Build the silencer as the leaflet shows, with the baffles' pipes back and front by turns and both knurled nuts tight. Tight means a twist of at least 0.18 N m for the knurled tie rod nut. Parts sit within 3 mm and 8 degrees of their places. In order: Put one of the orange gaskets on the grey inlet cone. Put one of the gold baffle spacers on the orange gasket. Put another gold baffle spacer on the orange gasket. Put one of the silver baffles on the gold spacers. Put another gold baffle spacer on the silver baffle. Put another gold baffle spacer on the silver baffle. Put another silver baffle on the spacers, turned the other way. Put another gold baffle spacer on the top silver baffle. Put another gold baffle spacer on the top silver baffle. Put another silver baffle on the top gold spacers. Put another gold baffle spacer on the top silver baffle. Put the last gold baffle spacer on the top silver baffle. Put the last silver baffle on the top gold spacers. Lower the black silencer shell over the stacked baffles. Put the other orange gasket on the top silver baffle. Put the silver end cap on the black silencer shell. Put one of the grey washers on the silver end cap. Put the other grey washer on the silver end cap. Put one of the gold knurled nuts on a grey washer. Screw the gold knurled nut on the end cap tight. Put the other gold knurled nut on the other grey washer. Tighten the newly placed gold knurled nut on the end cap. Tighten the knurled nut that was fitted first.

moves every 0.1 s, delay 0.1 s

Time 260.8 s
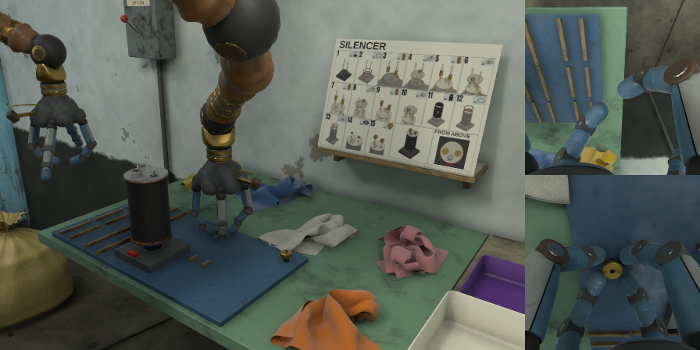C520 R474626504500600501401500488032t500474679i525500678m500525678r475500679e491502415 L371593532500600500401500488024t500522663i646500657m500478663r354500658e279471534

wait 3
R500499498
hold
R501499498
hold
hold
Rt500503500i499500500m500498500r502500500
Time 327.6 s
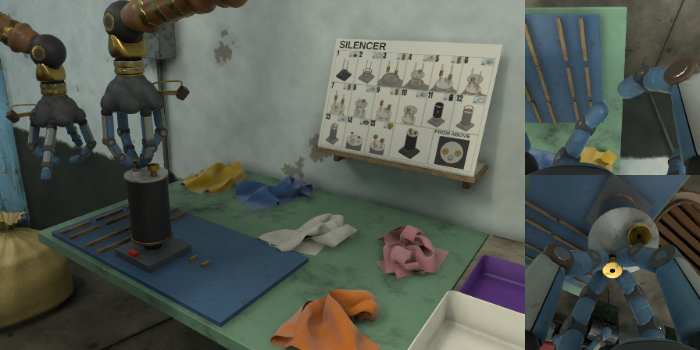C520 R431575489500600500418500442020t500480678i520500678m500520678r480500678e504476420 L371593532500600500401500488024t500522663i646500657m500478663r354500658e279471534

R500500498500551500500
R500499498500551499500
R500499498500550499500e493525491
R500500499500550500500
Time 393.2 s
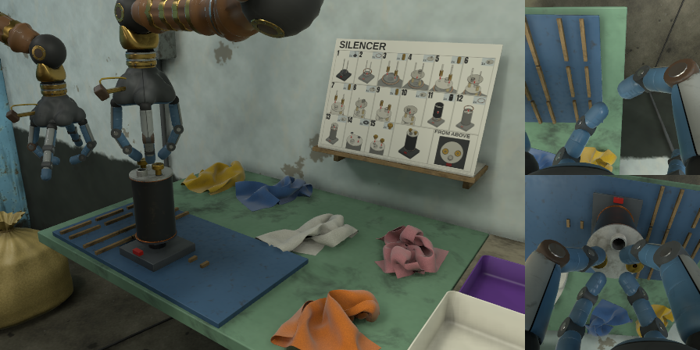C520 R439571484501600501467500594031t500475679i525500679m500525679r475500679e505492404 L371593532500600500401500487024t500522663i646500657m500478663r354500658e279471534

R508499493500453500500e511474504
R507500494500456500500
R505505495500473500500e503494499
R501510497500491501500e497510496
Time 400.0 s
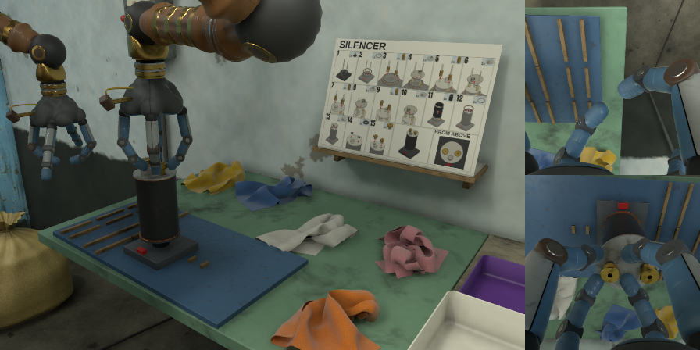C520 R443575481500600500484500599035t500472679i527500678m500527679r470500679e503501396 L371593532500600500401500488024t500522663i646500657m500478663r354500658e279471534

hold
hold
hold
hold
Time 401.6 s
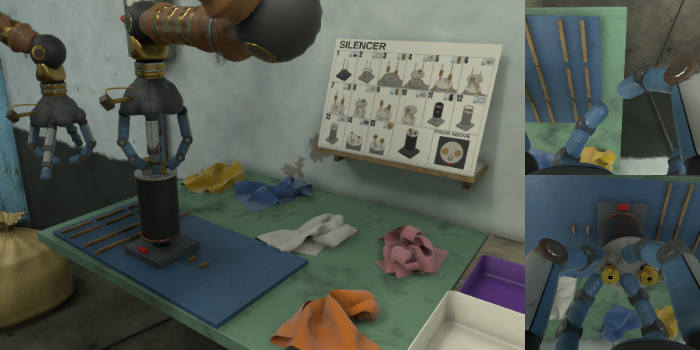C520 R443575481500600500484500599035t500472679i528500679m500527679r470499680e503501396 L371593532500600500401500488024t500522663i646500657m500478663r354500658e279471534

Ri499500500
hold
hold
hold
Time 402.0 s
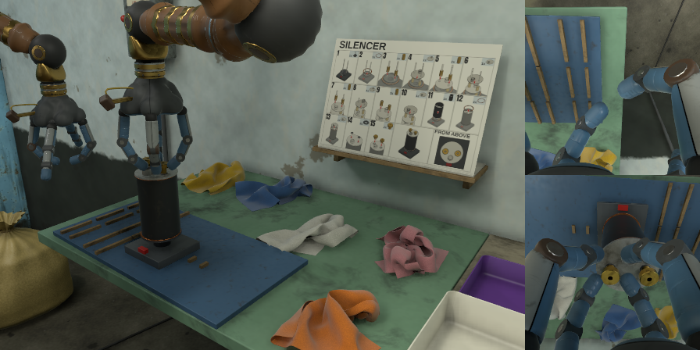C520 R443575481500600500484500599036t500472679i528500678m500527679r470499680e503501396 L371593532500600500401500488024t500522663i646500657m500478663r354500658e279471534

hold
hold
hold
hold
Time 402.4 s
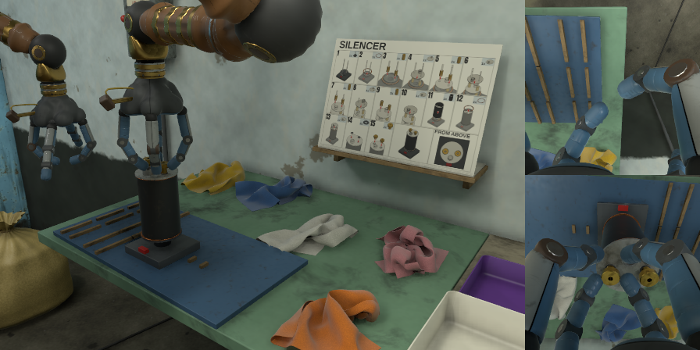C520 R443575481500600500484500599036t500472679i527500678m500528679r469499680e503501396 L371593532500600500401500488024t500522663i646500657m500478663r354500658e279471534

hold
hold
hold
hold
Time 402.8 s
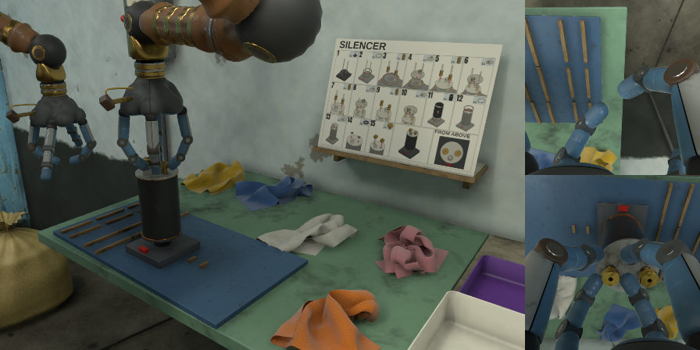C520 R443575481500600500484500599036t500472679i527500678m500528679r469499680e503501396 L371593532500600500401500488024t500522663i646500657m500478663r354500658e279471534

hold
hold
hold
hold
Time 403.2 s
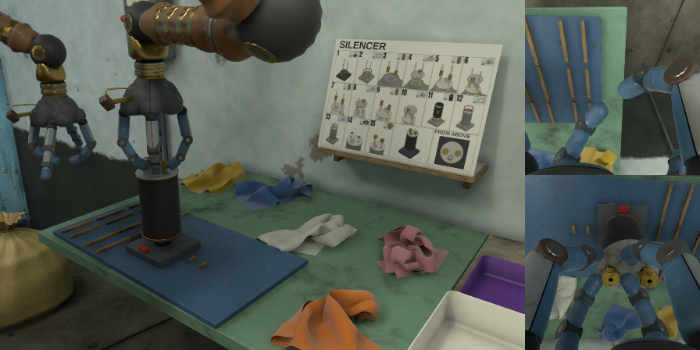C520 R443575481500600500484500599036t500472679i527500678m500528679r470499679e503501396 L371593532500600500401500488024t500522663i646500657m500478663r354500658e279471534

hold
hold
hold
hold
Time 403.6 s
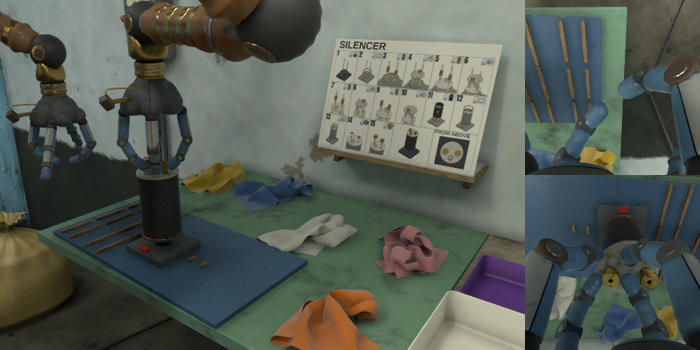C520 R443575481500600500484500599036t500472679i527500678m500528679r470498679e503501396 L371593532500600500401500488024t500522663i646500657m500478663r354500658e279471534

hold
hold
R500484497500505500500e503494502
R502471492500512500500
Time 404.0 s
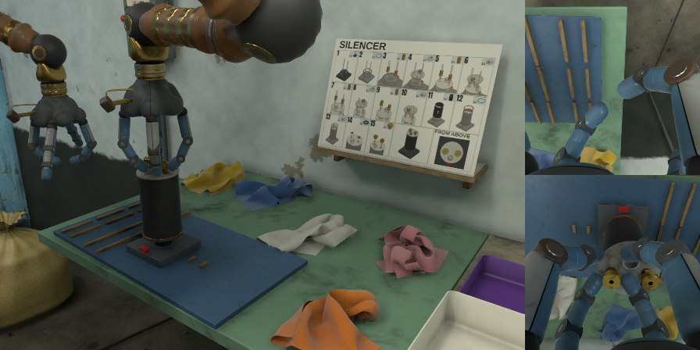C520 R443576481501600500485500599036t500472679i528499679m501528679r471499679e503501396 L371593532500600500401500488024t500522663i646500657m500478663r354500658e279471534

R513472478500521500500
R524482463500529500500
R530488456500532500500e507511448
R530492455500531500500e504511447
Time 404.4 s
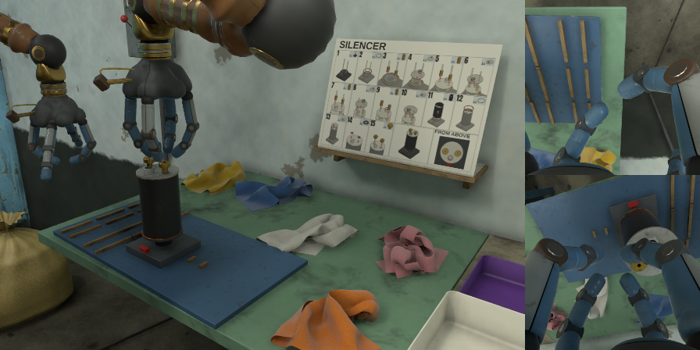C520 R450565471501600500520500598036t500472679i527500679m500528679r472500679e506502386 L371593532500600500401500487024t500522663i646500657m500478663r354500658e279471534

R530493456499531500500e508500449
R530494456499531500500e510491450
R530496457499531500500e503495448
R529497458499530500500e501494449
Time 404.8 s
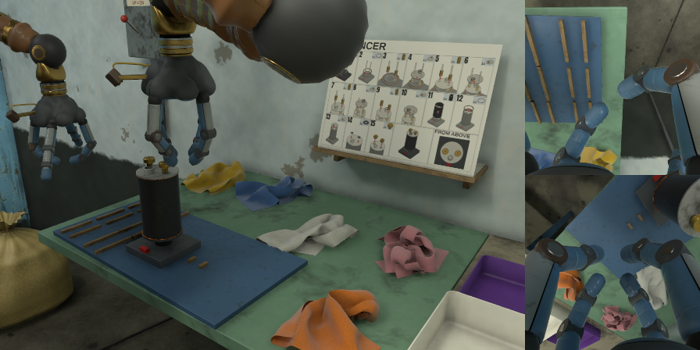C520 R463562453501600501562499578036t500472679i527500679m500528679r472500679e510503362 L371593532500600500401500487024t500522663i646500657m500478663r354500658e279471534

R525497463499526500500e505486458
R520497471499520500500e503489468
R511498484499511500500
hold
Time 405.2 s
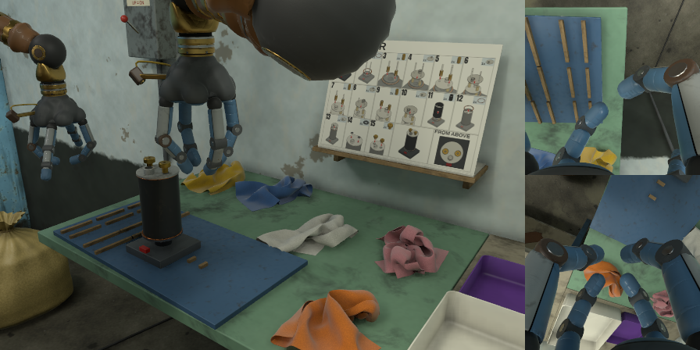C520 R473561439500600500585500552036t500472679i527500679m500528679r472500679e510499342 L371593532500600500401500487024t500522663i646500657m500478663r354500658e279471534

R500499499
hold
hold
hold
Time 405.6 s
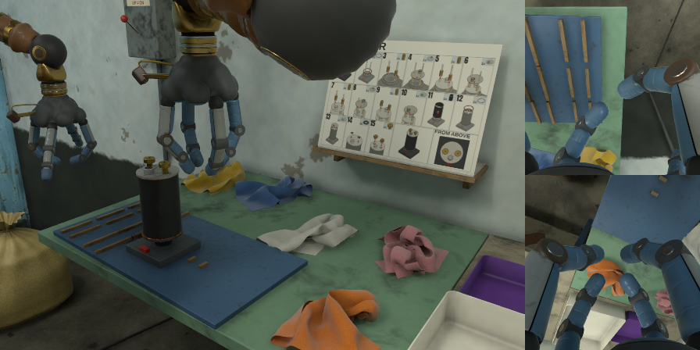C520 R474561439500600499586500551036t500472679i527500679m500528679r472500679e510499341 L371593532500600500401500488024t500522663i646500657m500478663r354500658e279471534

R499500499
hold
R499500499
hold
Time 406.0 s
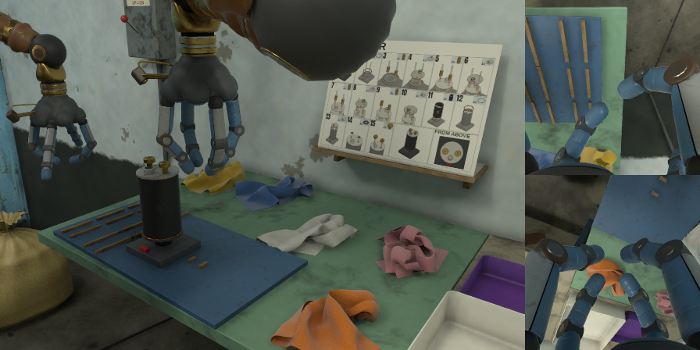C520 R473561438501600499586500551036t500472679i527500679m500528679r472500679e510499341 L371593532500600500401500488024t500522663i646500657m500478663r354500658e279471534

hold
hold
hold
hold
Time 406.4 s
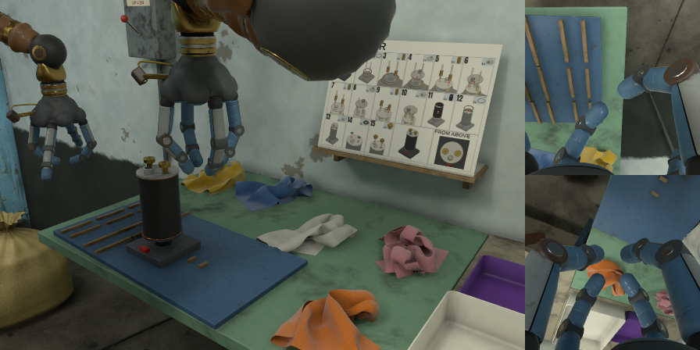C520 R473561438501600499586500551036t500472679i527500679m500528679r472500679e510499341 L371593532500600500401500488024t500522663i646500657m500478663r354500658e279471534

hold
hold
hold
hold
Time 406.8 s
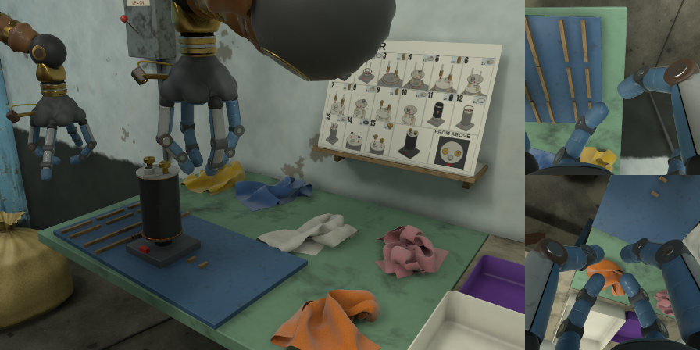C520 R473561438501600499586500551036t500472679i527500679m500528679r472500679e510499341 L371593532500600500401500488024t500522663i646500657m500478663r354500658e279471534

done
